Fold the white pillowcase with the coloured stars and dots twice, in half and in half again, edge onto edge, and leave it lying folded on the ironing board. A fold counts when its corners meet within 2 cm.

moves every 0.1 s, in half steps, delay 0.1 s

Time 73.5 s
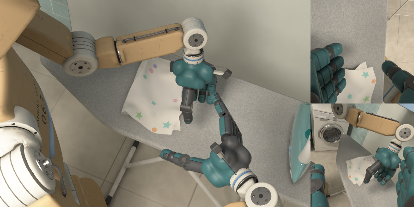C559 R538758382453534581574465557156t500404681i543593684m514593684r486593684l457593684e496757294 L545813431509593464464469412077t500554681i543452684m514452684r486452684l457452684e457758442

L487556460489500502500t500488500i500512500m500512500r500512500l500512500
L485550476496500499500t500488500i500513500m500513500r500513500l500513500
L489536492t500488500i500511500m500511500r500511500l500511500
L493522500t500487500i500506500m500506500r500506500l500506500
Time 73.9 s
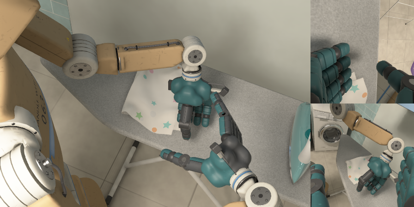C559 R538758382453534581574465557156t500404681i543593684m514593684r486593684l457593684e496757294 L543825422506589456466460415051t500543681i543466684m514466684r486466684l457466684e457758440

L494512498t500496499i500502499m500502499r500502499l500502499
L492506494t500489497i500506499m500506499r500506499l500506499
L486504485t500483494i500510498m500510498r500510498l500510498
L483504480t500482494
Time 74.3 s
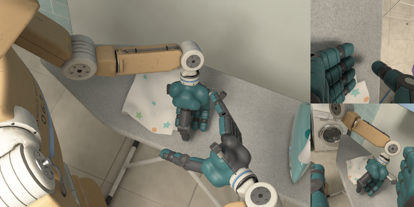C559 R538758383453534581574465557156t500404681i543593684m514593684r486593684l457593684e496757294 L543829421506590456466461415030t500531680i543475683m514475683r486475683l457475683e456759438

L483500480t500488497i500507499m500507499r500507499l500507499
L486494482t500507503i500493501m500493501r500493501l500492501
L490482487l500491502
L494470495t500509504i500493502m500493502r500493502l500492502
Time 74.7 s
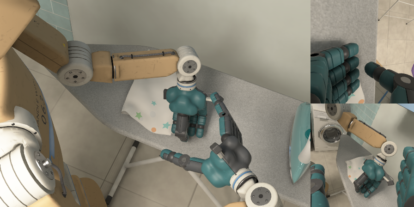C559 R538758382453534581574465557156t500404681i543593684m514593684r486593684l457593684e496757294 L540830417507590456466461415013t500520676i543481682m514481682r486481682l457481682e453761435

L497458508503500500500t500511502i500492501m500492501r500492501l500492501
L499450522506502499500t500514501i500488500m500488500r500488500l500488500
L502446544511506496500t500517501i500484500m500484500r500484500l500484500
L504444568516508495500t500519500i500482500m500482500r500482500l500482500
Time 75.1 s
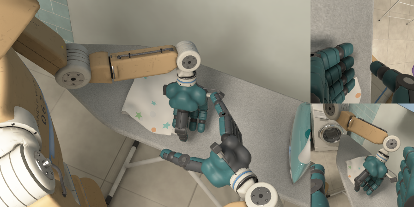C559 R538758382453534581574465558156t500404681i543593684m514593684r486593684l457593684e496757294 L540821420507591459465464414042t500534680i543467684m514467684r486467684l457467684e452761435

L505444581519510494500t500521500i500482500m500482500r500482500l500482500
L505442581520508493500t500502500i500501500m500501500r500501500l500501500
L505440576523504490500t500502500i500501500m500501500r500501500l500501500
L506436572526500489500t500505500i500497500m500497500r500497500l500497500
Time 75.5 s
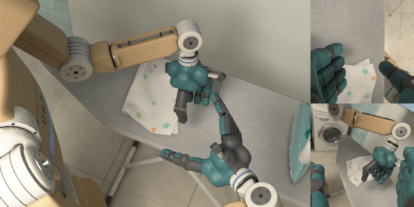C559 R538758383453534581574465557156t500404681i543593684m514593684r486593684l457593684e496757294 L542809437511595472458479412069t500549681i543454684m514454684r486454684l457454684e453760441

L506434569527496490500t500512500i500488500m500488500r500488500l500488500
L507438565526494489500t500517500i500484500m500484500r500484500l500484500
L503460542518496493500t500519500i500482500m500482500r500482500l500482500
Lt500520500i500482500m500482500r500482500l500482500
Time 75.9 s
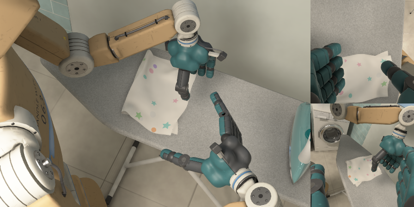C559 R538758382453534581574465557156t500404681i543593684m514593684r486593684l457593684e496757294 L543796451519598491460499408091t500559681i543442684m514442684r486442684l457442684e454760443

hold
Lt500510499
Li500497499m500497499r500497499l500497499
L492512511499502504500t500496499i500504499m500504499r500504499l500504499
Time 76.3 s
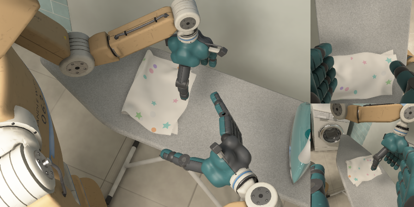C559 R538758383453534581574465557156t500404681i543593684m514593684r486593684l457593684e496757294 L543796452519598492460500408121t500574681i543428684m514428684r486428684l457428684e454760443

L479544532495504514500t500489500i500510500m500510500r500510500l500510500
L470568550493506522500t500488500i500512500m500512500r500512500l500512500
L466576559491506526500t500488500i500512500m500512500r500512500l500512500
L467574555492506524500t500488500i500512500m500512500r500512500l500512500
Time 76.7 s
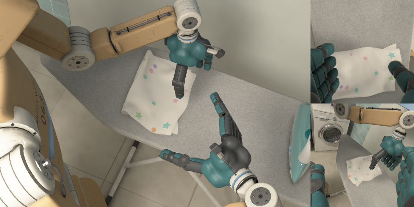C559 R538758382453534581574465557156t500404681i543593684m514593684r486593684l457593684e496757294 L539807459506599488457492410104t500567680i543437684m514437684r486437684l457437684e455757452

L467572551493506522500t500488500i500512500m500512500r500512500l500512500
L473568542495506516500t500488500i500512500m500512500r500512500l500512500
L481564533t500488500i500512500m500512500r500512500l500512500
L487550520t500488500i500505500m500505500r500505500l500505500
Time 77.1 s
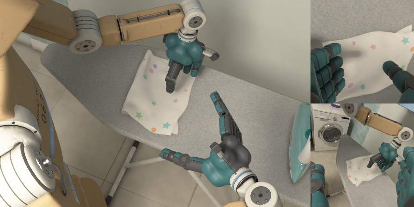C559 R538758383453534581574465557156t500404681i543593684m514593684r486593684l457593684e496757294 L533824469490598482456480413078t500555680i543451684m514451684r486451684l457451684e459751459

L492532511t500495500i500505500m500505500r500505500l500505500
L494518505t500495500i500503500m500503500r500503500l500503500
L496514502501498498500t500498500i500502500m500502500r500502500l500502500
L495510504501496498500t500491498i500504499m500504499r500504499l500504499
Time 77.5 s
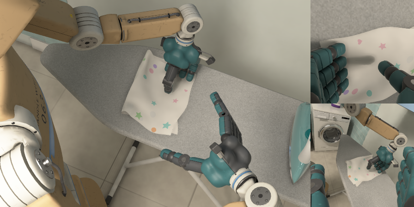C559 R538758382453534581574465557156t500404681i543593684m514593684r486593684l457593684e496757294 L533830471491598483456480413065t500548681i543457684m514457684r486457684l457457684e459751460

L497502508501492498500t500499500i500501500m500501500r500501500l500501500
L495502514500490500500t500493499i500503500m500503500r500503500l500503500
L494500515499488502500t500501501i500499501m500499501r500499501l500499501
L494496515499488502500
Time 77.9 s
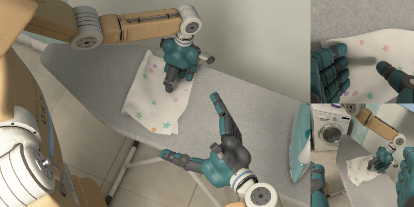C559 R538758382453534581574465557156t500404681i543593684m514593684r486593684l457593684e496757294 L533832472493598483460481410056t500543680i543461683m514461683r486461683l457461683e459751461

L493490512500492500500i500496501m500496501l500496501
L494478508500494500500t500501500r500498500
L496462502i500498500m500499500l500498500
L501446488501500496500t500504500i500496500m500496500r500496500l500496500
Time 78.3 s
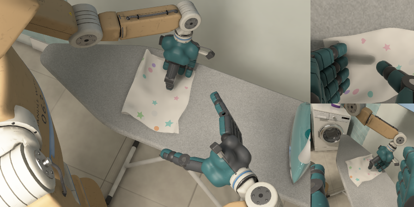C559 R538758383453534581574465558156t500404681i543593684m514593684r486593684l457593684e496757294 L533830475493598483465481408060t500544681i543459684m514459684r486459684l457459684e458751462

L508428469505502486500t500510500i500491500m500491500r500491500l500491500
L514418451507502480500t500515500i500486500m500486500r500486500l500486500
L517414443507504478500t500518500i500484500m500484500r500484500l500484500
L519416442507504478500
